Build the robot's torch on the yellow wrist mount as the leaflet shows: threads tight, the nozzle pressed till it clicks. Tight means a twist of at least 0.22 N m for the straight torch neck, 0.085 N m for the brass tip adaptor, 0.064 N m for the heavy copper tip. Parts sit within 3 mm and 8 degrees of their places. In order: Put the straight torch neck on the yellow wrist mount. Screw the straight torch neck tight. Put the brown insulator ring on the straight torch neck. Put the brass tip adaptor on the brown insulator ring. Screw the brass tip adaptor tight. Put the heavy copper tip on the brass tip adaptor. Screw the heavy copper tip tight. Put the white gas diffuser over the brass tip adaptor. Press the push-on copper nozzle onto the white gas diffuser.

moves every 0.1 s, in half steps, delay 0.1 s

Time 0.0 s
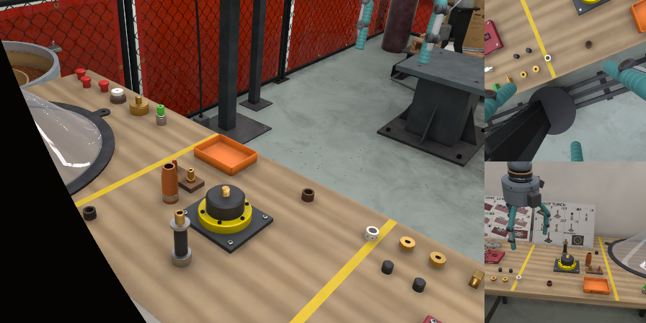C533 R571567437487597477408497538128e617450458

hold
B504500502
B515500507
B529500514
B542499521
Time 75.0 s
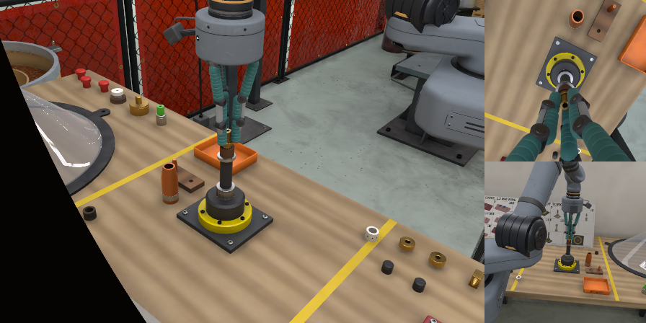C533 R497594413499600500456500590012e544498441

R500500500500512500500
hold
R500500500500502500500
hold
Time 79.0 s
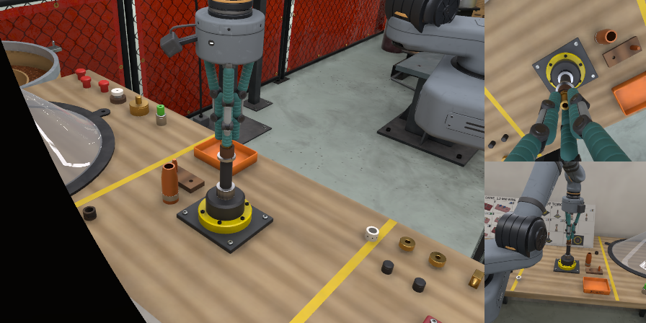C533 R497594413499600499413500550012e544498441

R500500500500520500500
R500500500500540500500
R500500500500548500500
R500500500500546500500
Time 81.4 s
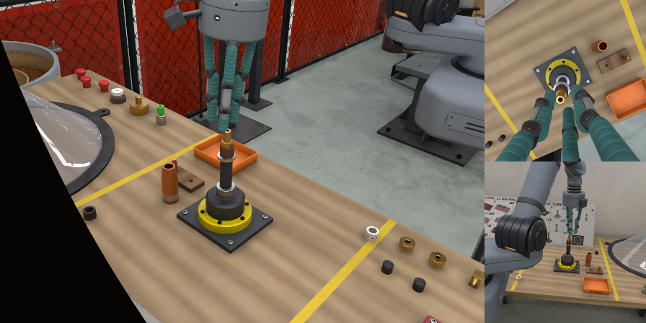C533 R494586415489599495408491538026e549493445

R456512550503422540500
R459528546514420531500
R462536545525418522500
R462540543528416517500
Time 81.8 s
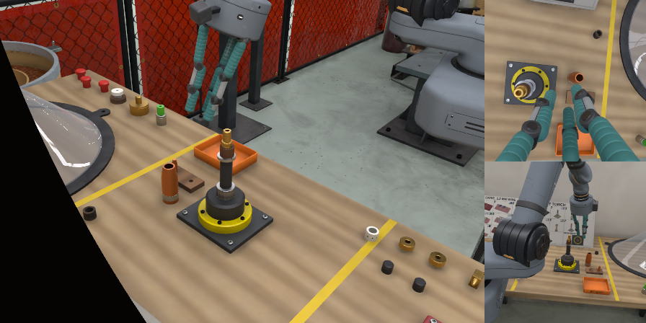C533 R485589426469594487408467480026e555490458

R464540544531416514500
R466542544532416512500
R467546540533416510500
R468548538533416508500
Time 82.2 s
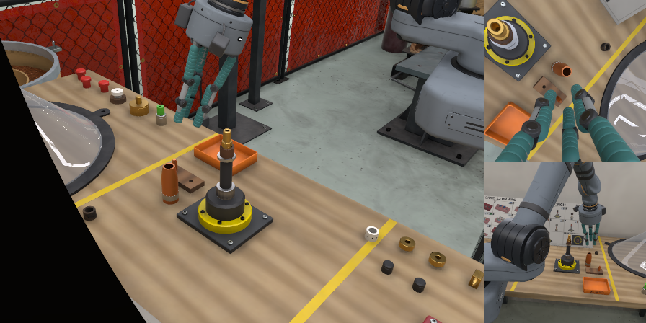C533 R478598435467594489442471424026e549496461

R470550537533418501500
R474554538531420486500
R478556533528422471500
R479562527522424463500
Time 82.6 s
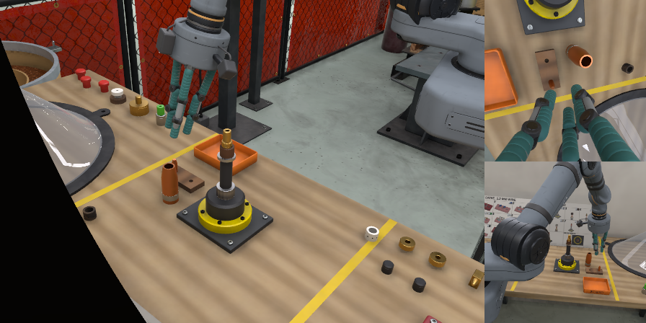C533 R472609443477597494496493400026e539504462

R485564523515430463500
R494558515509448478500
R498544506504468493500
R499524502502484501500
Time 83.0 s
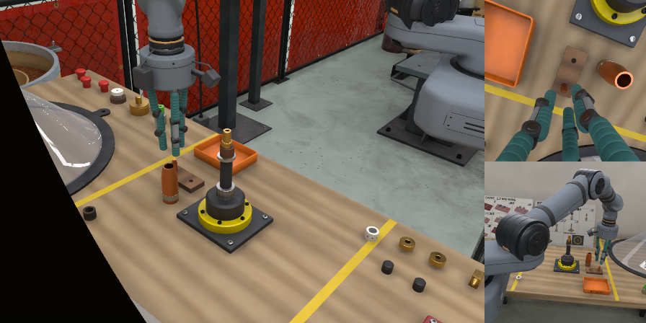C533 R469622448501600499539499408026e522523458

hold
R498500499
hold
hold
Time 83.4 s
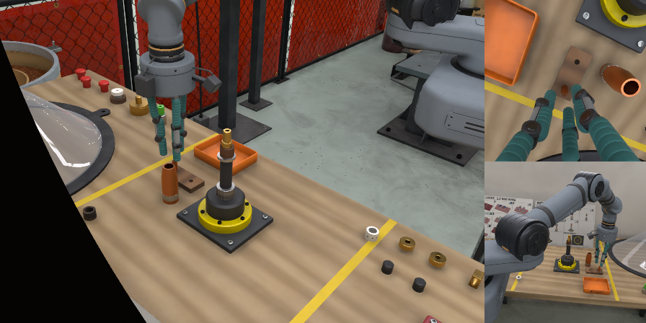C533 R469624448501600500543500410026e521525457

hold
R500514500499500502500
R501528502
R501536502499500502500
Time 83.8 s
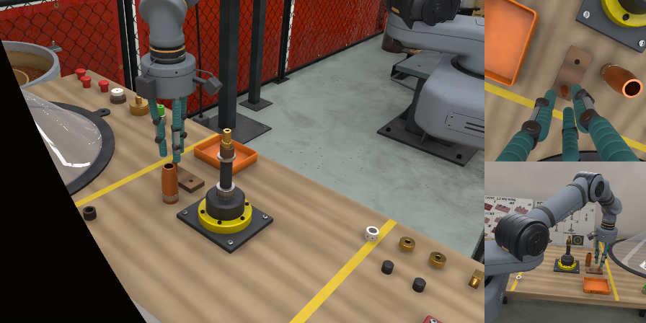C533 R469626448500600500543500410026e521525457

R499536502
R500532500
R500522500
R500512500
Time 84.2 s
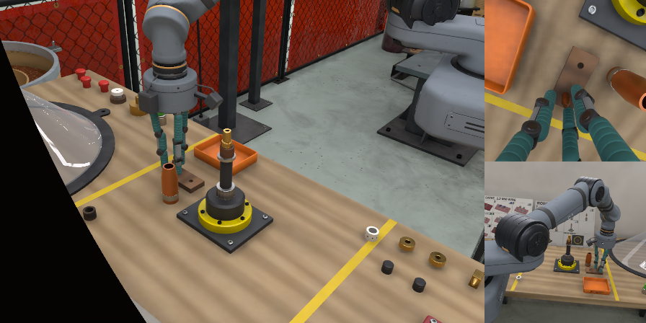C533 R469633448499600500543500410026e520529458

R500504500
hold
R500500500500500500474
hold
hold
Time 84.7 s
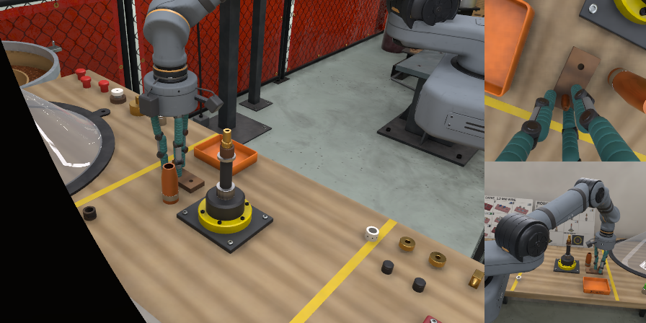C533 R469634448499600500543500410026e520530458

hold
hold
hold
hold
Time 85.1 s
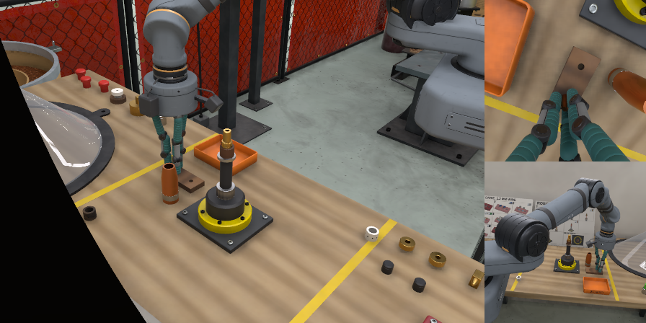C533 R469634448499600500543500410010e520530458

hold
hold
hold
R500476500500494500500
R501452498499486504500
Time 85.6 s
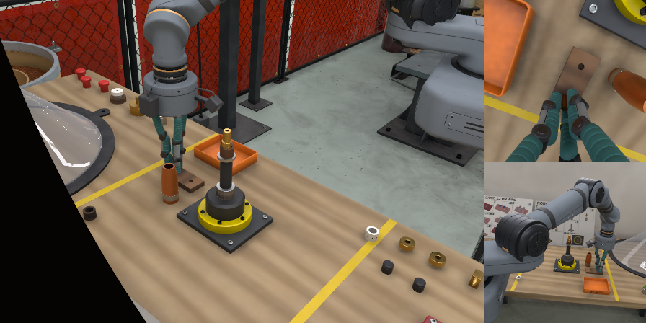C533 R469634448499600500544500410010e520530458

R505434491498466520500
R512428481497444537500
R518428474500432544500
R521436471505428541500e585432523
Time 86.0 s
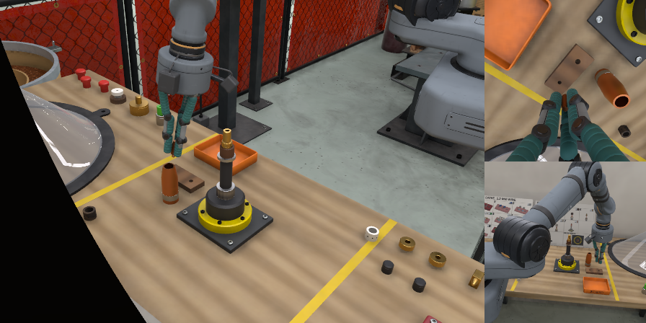C533 R470619445480598496568511428010e529516460

R525442466512424529500e567452512
R528444462518420516500e551462505
R528448460522418509500
R528450460524418505500
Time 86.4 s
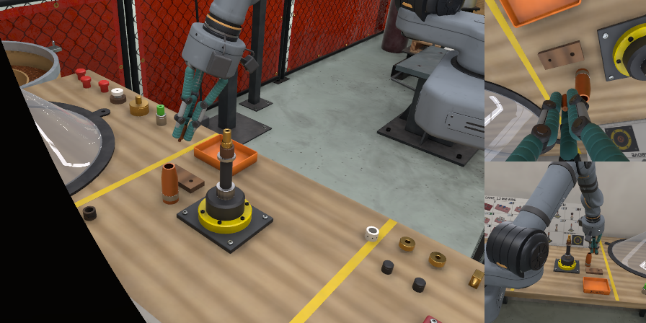C533 R476606438465593489592532477010e545504463

R530452461525418505500
R531452459525418507500
R533454458524418505500
R536454456525418501500
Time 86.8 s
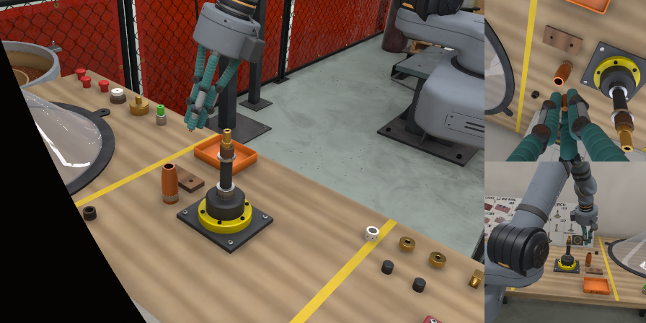C533 R483596429468594487585535540010e552497462

R536456456526420489500
R538458457528424475500
R541462454529430467500
R541468454527438466500
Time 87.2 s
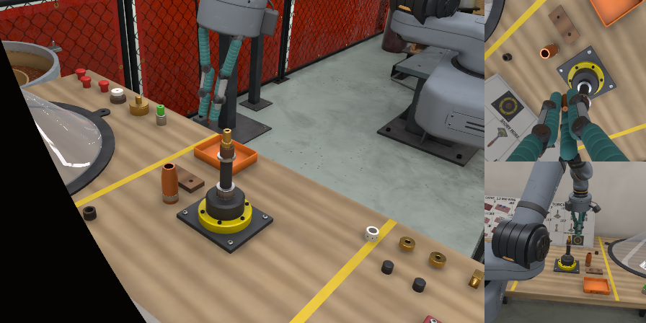C533 R491586420485598491550516585010e552494456

R532488464518456476500
R521506477508472488500
R511512493503486497500
hold
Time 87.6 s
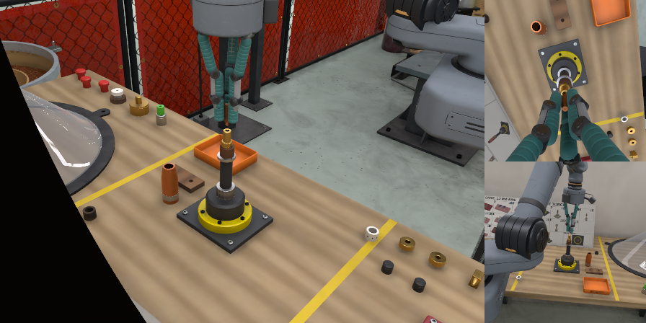C533 R497585413501600500523500597010e545498444

hold
hold
R498506499499500502500
R499512498
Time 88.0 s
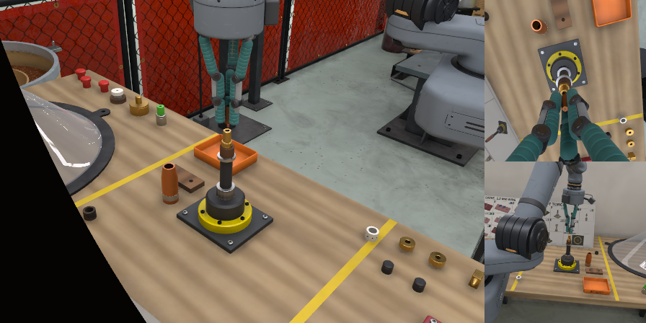C533 R497585413501600500522500597010e545498443

R499514498499500502500
R500514500499508502500
R499510502499546502500
R500502500500586500500
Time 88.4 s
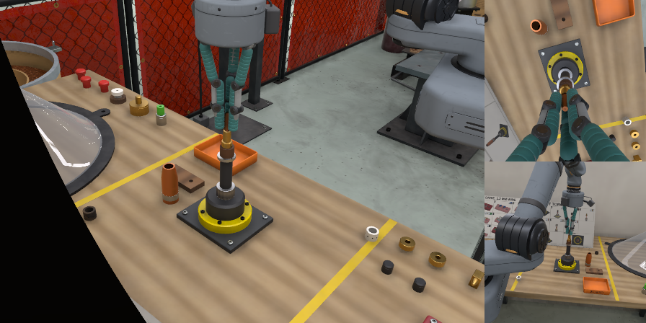C533 R497588413499600499528501596010e546498444

R498502499501606498500
R498502499502608501500
R500502500502608501500
R500502500500610500500
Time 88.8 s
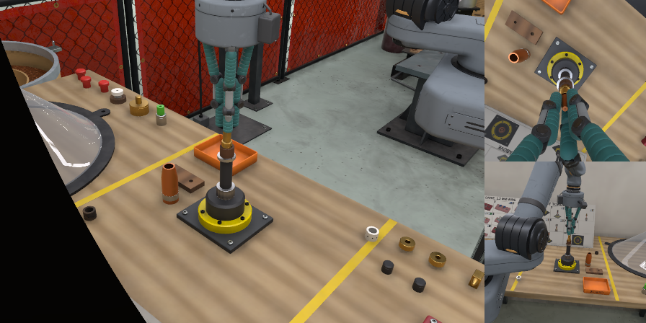C533 R497588413499600500587501549010e546498443

R500502500500610500500
R500502500500610500500e498508501
R500502500500610500500
R500502500500610500500
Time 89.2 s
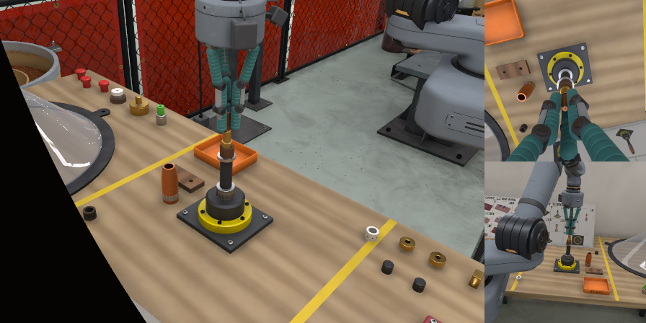C533 R497588413499600500595501470010e546498443

R500502500501610498500
R500502500502608499500
R500502500502608501500
R500502500500610500500
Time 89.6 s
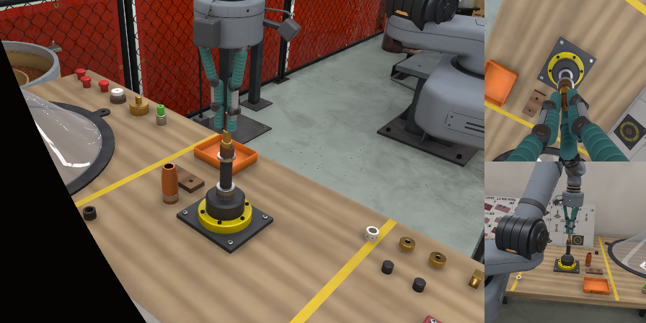C533 R497588413500600501545501410010e545499443

R500502500500610500500
R500502500500610500500
R500502500502610501500
R500502500502610499500
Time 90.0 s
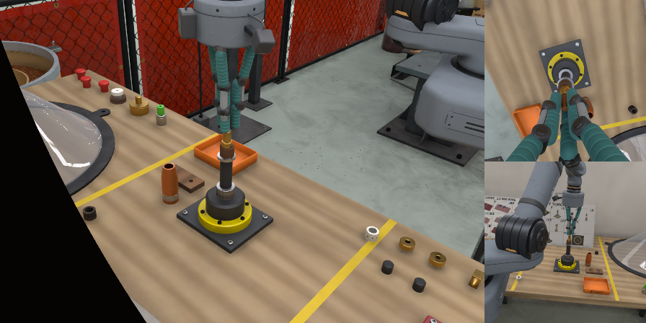C533 R497588413500600500465500406010e545498443

R500502500501610498500
R500502500500608500500
R500502500502608501500
R500502500502610501500e499504502
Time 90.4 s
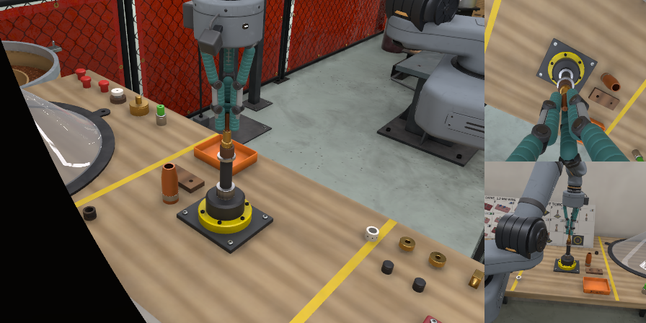C533 R497588413501600499408500461010e545498443

R500502500500610500500
R500502500500610500500
R500502500501610498500
R500502500502608499500
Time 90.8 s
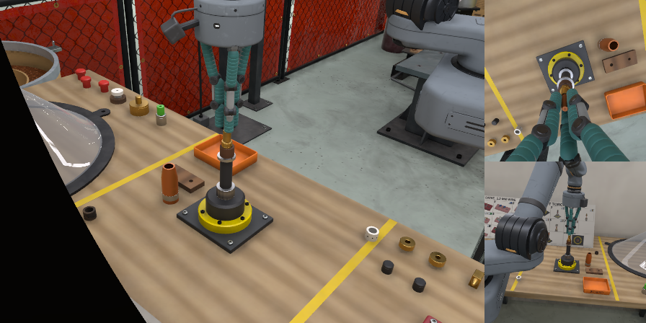C533 R497588413500600499408501540010e545498443

R500502500502608501500
R500502500500602500500
R500502500500566500500
hold
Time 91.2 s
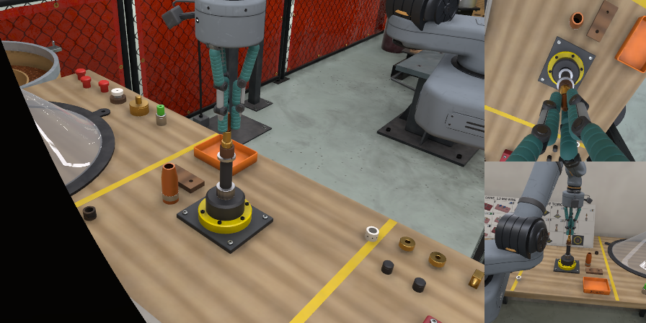C533 R497588413499600499461501592010e545497443

hold
hold
R500502500501500498514
R500502500501500498509
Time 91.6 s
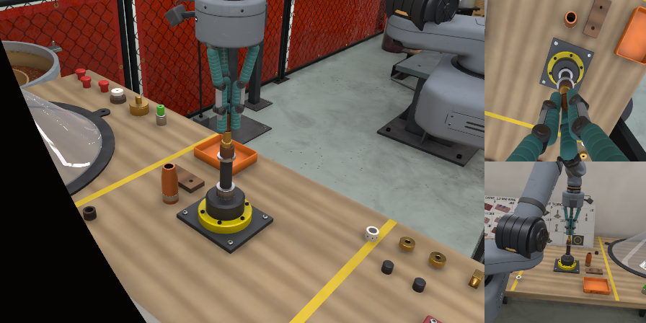C533 R497588413499600499465501594010e546497443

R498502499500498500500
hold
R500498500500476500500
R500498500500434500500
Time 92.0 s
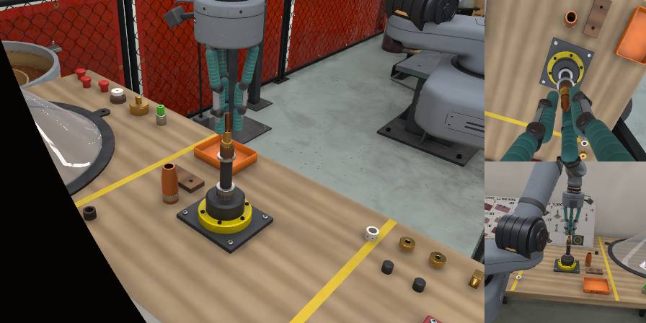C533 R497588413500600499463501593019e545498443

R500498500500404500500
R500498500498396499500
R501500498498394499500
R500500500498394499500
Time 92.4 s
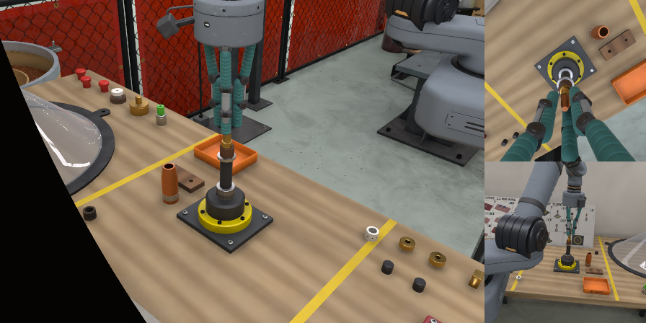C533 R497588413501600499412501548019e545498443

R500500500500394500500
R500500500500394500500
R500500500498394499500
R500500500498394499500
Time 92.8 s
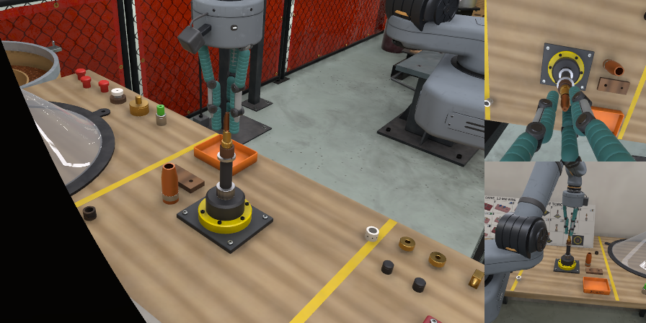C533 R497588413501600500404501472019e545498442

R499500502498396499500
R500502500500394500500
R500500500500394500500
R502500499498394499500
